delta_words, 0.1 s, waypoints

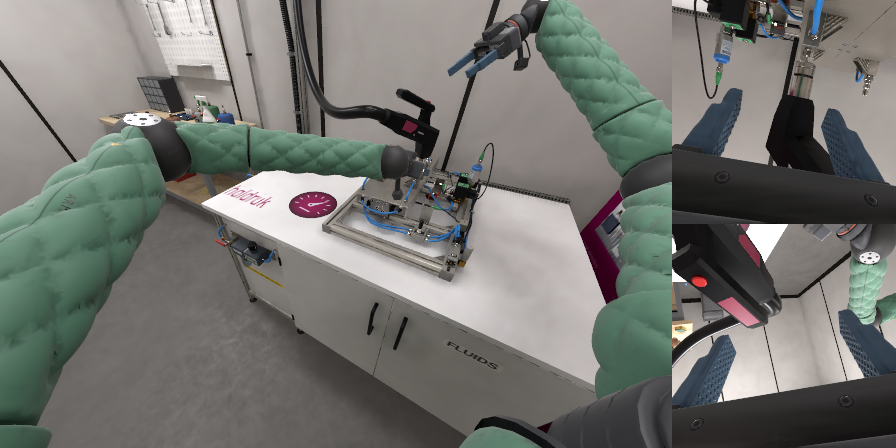R 351 58 758, -80 60 -8, 7 -5 -100, 90. L 260 322 694, 57 41 71, -78 0 63, 70. Camera 602, 0 62 78, 100 0 0

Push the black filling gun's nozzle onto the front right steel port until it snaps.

done
